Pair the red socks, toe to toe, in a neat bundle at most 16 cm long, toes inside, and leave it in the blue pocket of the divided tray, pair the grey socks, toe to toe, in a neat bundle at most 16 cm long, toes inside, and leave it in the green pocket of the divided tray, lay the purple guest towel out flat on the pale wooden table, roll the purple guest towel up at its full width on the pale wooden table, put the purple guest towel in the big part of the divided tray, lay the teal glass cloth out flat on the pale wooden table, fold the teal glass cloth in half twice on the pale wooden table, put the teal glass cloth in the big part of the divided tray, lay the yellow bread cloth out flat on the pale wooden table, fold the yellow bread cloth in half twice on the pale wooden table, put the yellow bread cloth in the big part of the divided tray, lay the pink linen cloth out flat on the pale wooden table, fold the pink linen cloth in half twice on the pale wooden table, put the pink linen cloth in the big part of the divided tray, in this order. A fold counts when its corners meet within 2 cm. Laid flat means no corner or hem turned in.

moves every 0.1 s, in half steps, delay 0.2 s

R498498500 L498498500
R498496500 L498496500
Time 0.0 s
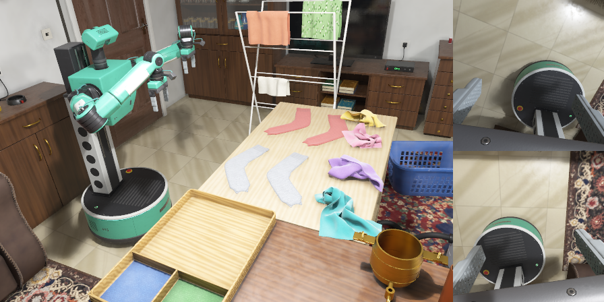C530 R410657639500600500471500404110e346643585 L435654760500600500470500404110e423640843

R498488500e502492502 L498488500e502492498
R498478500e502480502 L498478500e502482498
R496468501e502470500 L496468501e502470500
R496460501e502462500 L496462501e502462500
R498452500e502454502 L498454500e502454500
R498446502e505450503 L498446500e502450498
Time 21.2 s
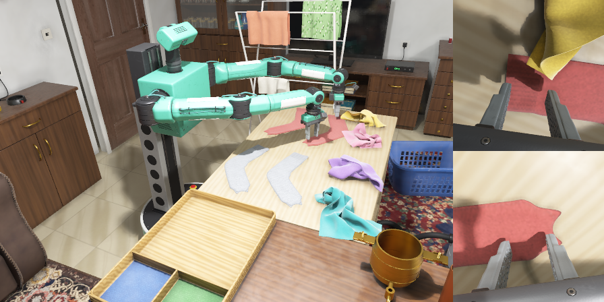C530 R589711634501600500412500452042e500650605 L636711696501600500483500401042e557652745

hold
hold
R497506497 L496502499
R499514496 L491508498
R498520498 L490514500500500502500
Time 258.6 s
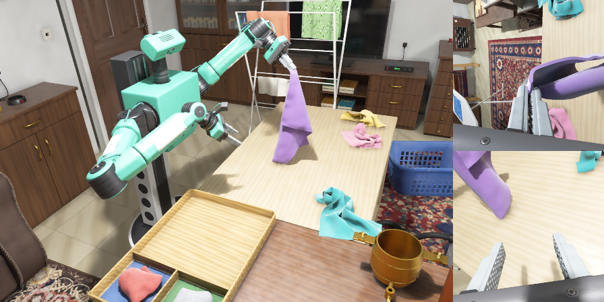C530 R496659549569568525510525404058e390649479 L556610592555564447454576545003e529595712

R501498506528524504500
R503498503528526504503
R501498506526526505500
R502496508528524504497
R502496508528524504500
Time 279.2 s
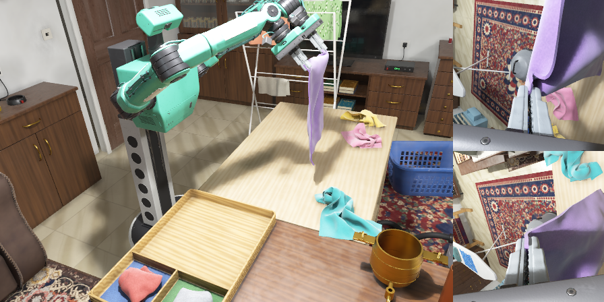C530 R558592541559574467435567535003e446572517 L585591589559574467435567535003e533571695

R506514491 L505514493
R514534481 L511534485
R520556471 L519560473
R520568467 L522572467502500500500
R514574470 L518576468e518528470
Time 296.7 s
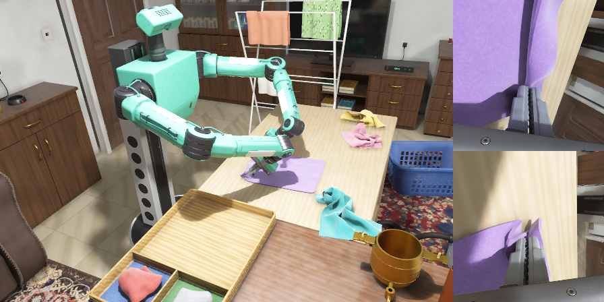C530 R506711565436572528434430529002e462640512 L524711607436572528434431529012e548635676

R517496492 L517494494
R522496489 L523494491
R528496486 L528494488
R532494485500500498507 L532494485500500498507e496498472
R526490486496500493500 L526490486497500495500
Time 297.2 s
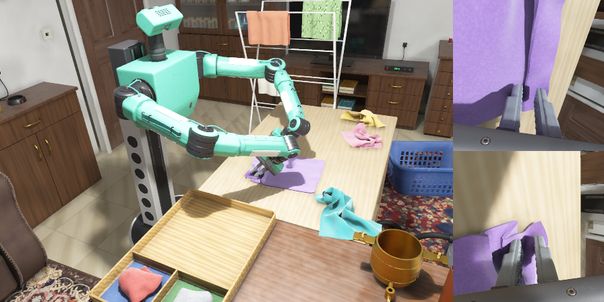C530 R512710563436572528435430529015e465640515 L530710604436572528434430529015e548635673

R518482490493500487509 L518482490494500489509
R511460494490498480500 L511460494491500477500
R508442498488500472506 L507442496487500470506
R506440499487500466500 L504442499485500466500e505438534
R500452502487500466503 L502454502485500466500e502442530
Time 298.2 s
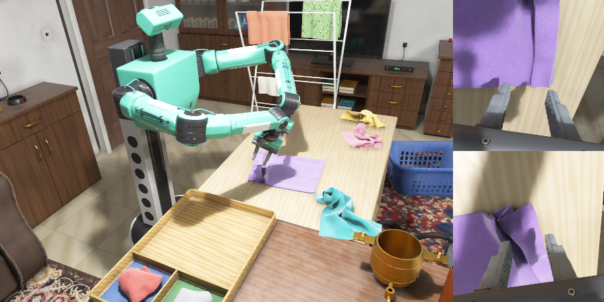C530 R515693563474596511412471539040e456619505 L534694604474596511412472539042e548613687

R460480543487500468500 L459480537487500470504e493460542
R463492539489500476500 L460490533491500475500e494468530
R471496529492500481500 L467494526492500481500
R483502514496500491500 L481500514496500491500
R493498506
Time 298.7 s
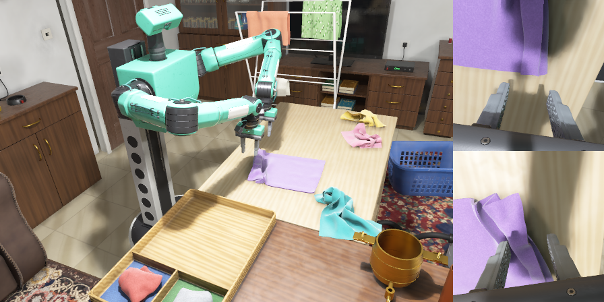C530 R506690572499600500408499540045e451611502 L525690613498600500409498541046e547604698

hold
L498498500500500500500
R496500499 L496498501500500498503
R493504497497500495500 L494502501498500492500
R493510495495500487503 L490510502495500487494
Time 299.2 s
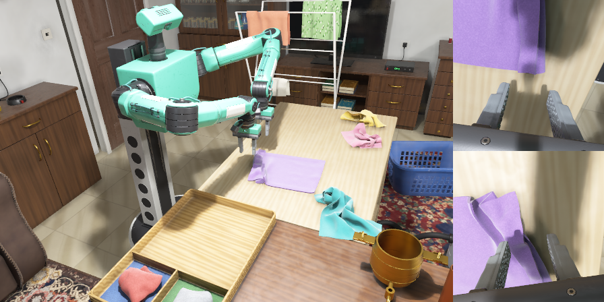C530 R505690573500600500408500540045e451611502 L524690613500600499409500541049e546604698

R491514496491500479500 L484516501492498481500
R489518496488500474494 L478520501491496475493
R487520495488500472500 L475520499490496471500
R487518495488500472497 L478522501489496470497
R486518493488500472500 L480520500489498470500e503506458
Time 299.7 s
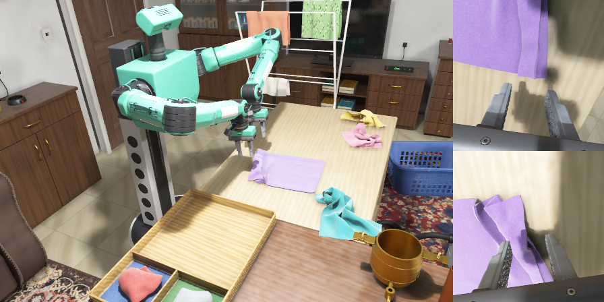C530 R503694572518598492410520539041e449611501 L521694614518598493410519538041e547604694

R487516495487500470500 L480520500487498470500e502510453
R487516495487500470500 L479518498488496472500
R487516495488500472495 L479520498490496471496
R487516497488500472500 L478520501490498471500
R487516495486500472500 L476520503489498470500
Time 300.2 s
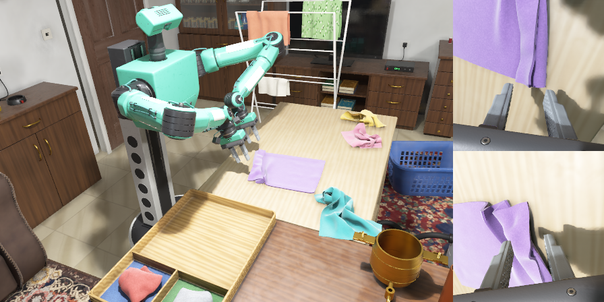C530 R500699570542589481419546536033e449614500 L516700613543589484417546532034e547608681

R485516497486500472500 L478518501489496470500
R485514499488500472497e517534513 L478516501490496471496
R488512501491500475500e515530511 L482514500491498477500
R490508500492500483500 L486510501492498483500e490528455
R494506499496500491500 L492508502496498491500e495518475
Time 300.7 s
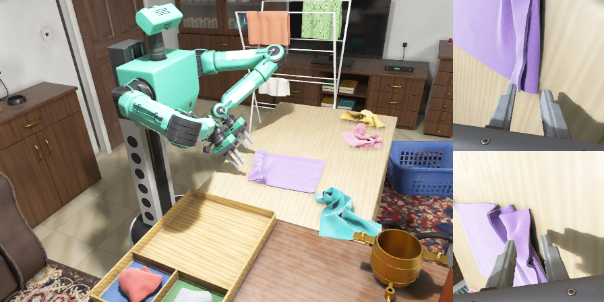C530 R497703569562574473433568530030e452622502 L510704613564574478431568525030e546618663

R498496500
hold
hold
R507506503 L507500503
R515512503498502498505 L515500501500502498504
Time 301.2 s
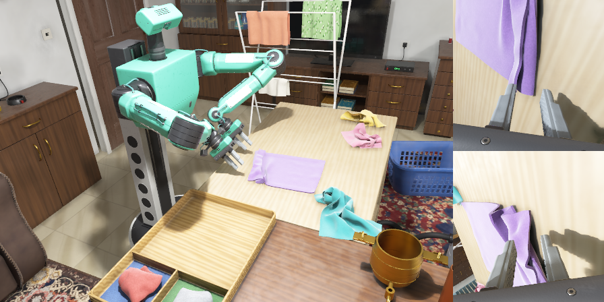C530 R496704569565570471436571528030e453624502 L510706613567571477433571523030e545621660

R524520505 L525502501499502496500
R530524506497502497500 L529504500497502497500
R532524505 L531506500497502497500
R527520502499500494500 L530506498499502494500
R524512497499500494500 L528506496
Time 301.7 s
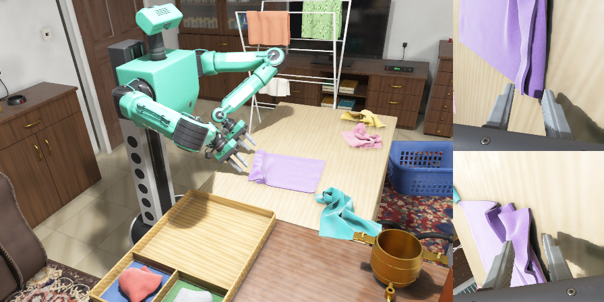C530 R503709570566569469437572528035e457628506 L516707613568569475435573523034e546619664

R521508493497502497503 L523506495500500498503e505508523
R521504493 L521504493e506514529
R521502493500500500496 L519504494500500498495e508518529
R523502491 L519502492e508516527
R520500490 L517502492e505516523
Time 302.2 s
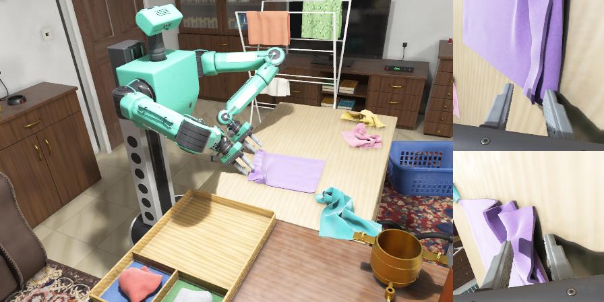C530 R509712569567567468439574528035e457630506 L523709611570567475437574523032e547621670

R518498490 L517502492e505514525
R518500490e498492498 L517500494e505512525
R510500492 L511500496e504508518
R511500494 L507498496
hold
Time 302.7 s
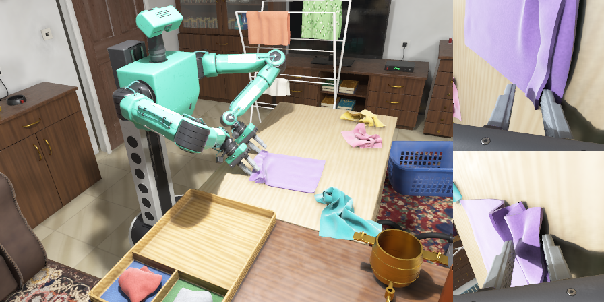C530 R514712566567567468439574528034e457628506 L527709610570567475437574523032e548625675

R502498498
hold
hold
hold
R495498505 L496502501500500500492
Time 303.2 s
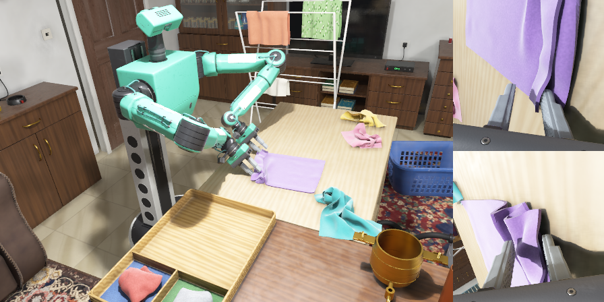C530 R514712565567567468439574528034e457629506 L527710609570567475437574523032e548625675

R492498510 L492504502500500500484
R490496512 L492506502
R489496515 L493506504500500500493
R485496515 L493506506
R483496516 L493506504500500500495
R487494515 L493506504
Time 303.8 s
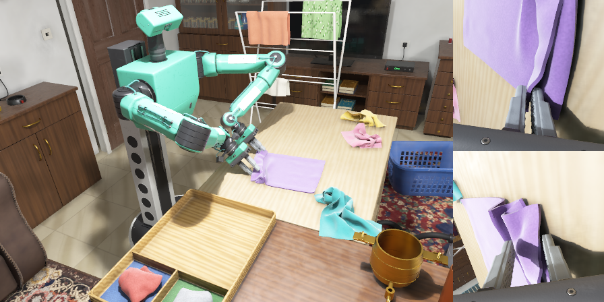C530 R512712568567567468439574528034e458630507 L526711610570567475437574523007e548627674

R490496512 L494504501
R493496508
R497498503 L498500500
hold
hold
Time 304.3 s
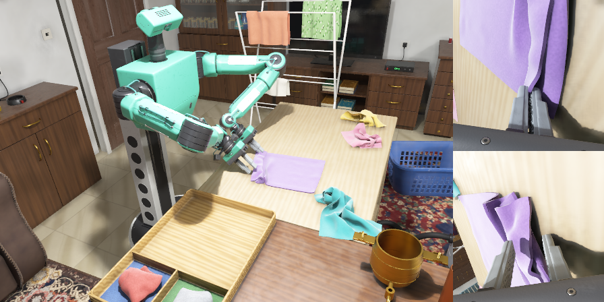C530 R510711571567567468439574528034e459630508 L525712610570567475437574523003e548628674

hold
L497492503
L493486506
L490480508
L488474513
L488472513
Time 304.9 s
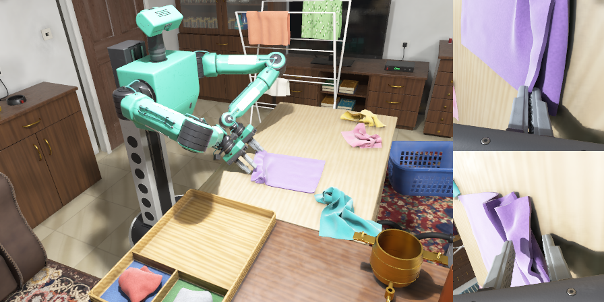C530 R510711571567567468439574528034e459630508 L524710611570567475437574523003e548627674

L488472511
L489478506e500484500
L493484506
L495492503
hold
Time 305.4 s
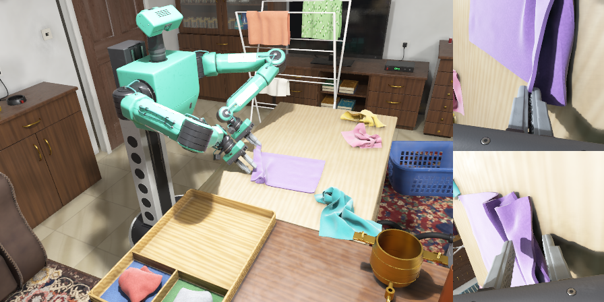C530 R510711571567567468439574528034e459630508 L522704613570567475437574523003e548624676

hold
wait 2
R500498500 L500498500
R504498499 L503498497 B498500500
R507498496 L507498496 B495500500
R511498494 L511498494 B492500500
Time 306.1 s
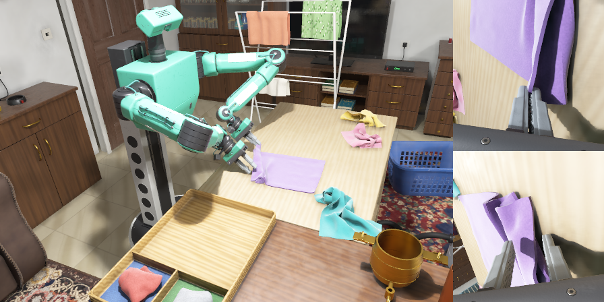C530 R510711571567567468439574528034e459630508 L522704613570567475437574523003e548623676

R514496491 L515498493 B490500500
R518498490 L518498490 B488500500
R520500488 L522498487 B486500500
R524498487 L524498487 B485500500
R524498487 L526496486 B485500500
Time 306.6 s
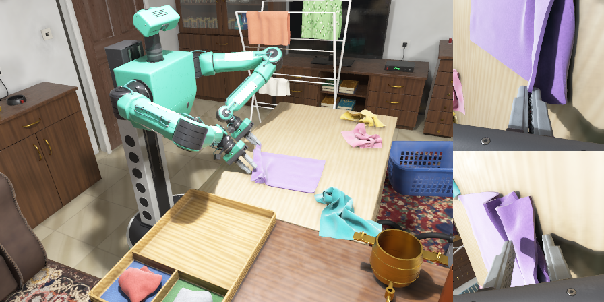C530 R510711571567567468439574528034e453629510 L522704613570567475437574523003e544622680

R526498486 L526498486e502486508 B484500500
R526500486 L525498484 B484500500
R524498487 L521498485 B485500500
R522498487 L522498487 B486500500
R520498488 L520498490 B487500500
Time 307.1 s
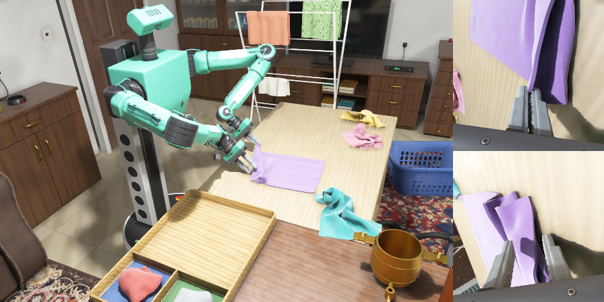C530 R510711571567567468439574528034e446628513 L522704614570567475437574523003e537620685

R516498490 L517498492 B489500500
R511498494 L511498494 B492500500
R509498494 L509498494 B494500500
hold
L500500500
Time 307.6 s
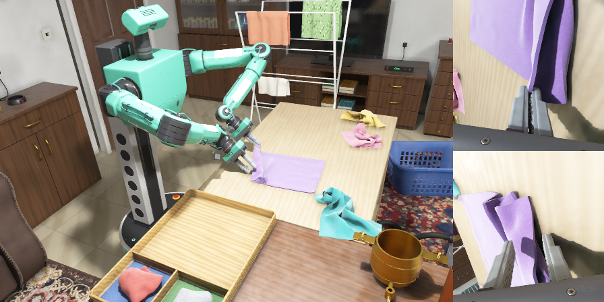C530 R510711571567567468439574528034e441628515 L522704614570567475437574523003e532619689

hold
hold
hold
hold
R498490490503500505494
R497484478506502511482
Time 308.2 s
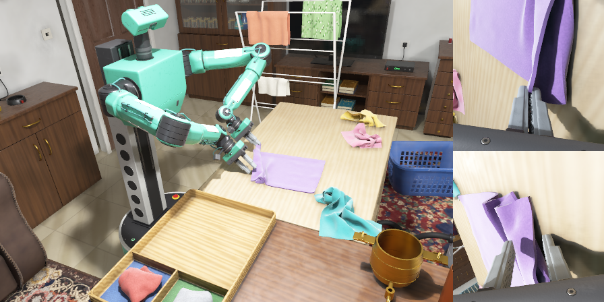C530 R510711571567567468439574528034e440628515 L522704614570567475437574523003e532619689

R497476466508504519500
R496476462511504522492
R499482467510504520500
R501494475510502516500
R507502484506500511500
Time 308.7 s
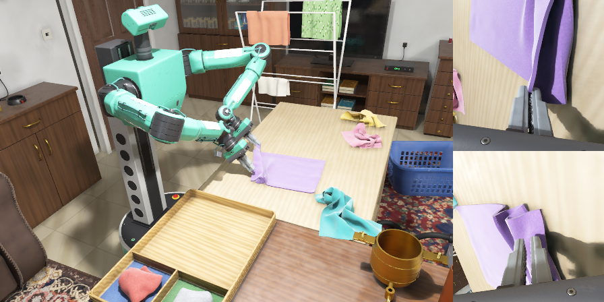C530 R509707564557577472430563534006e434620510 L522704614570567475437574523003e532619689

R508506488503500503494
R508514490
R504520491e505510503
R503520493
R502516498
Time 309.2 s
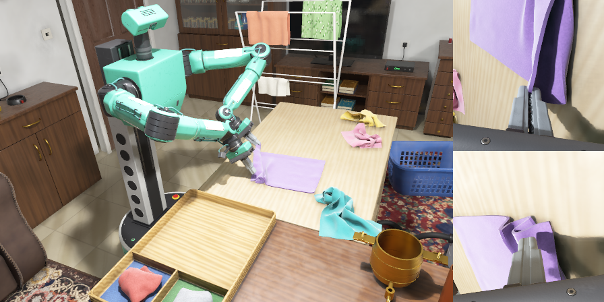C530 R511709560552582474427558537000e433620509 L522704614570567475437574523003e532619689

R498510500
R498504500
hold
hold
hold
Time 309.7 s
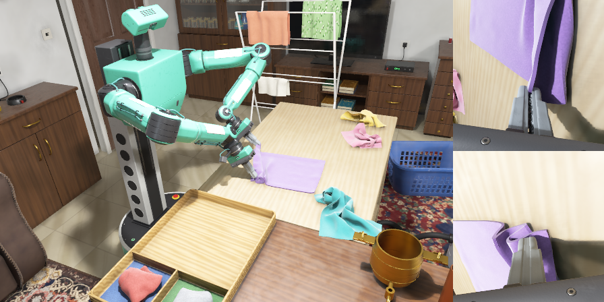C530 R512712559552582474427558537000e434622509 L522704614570567475437574523003e532619689

hold
R500498500
R500500500
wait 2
R500500500
hold
R500500500
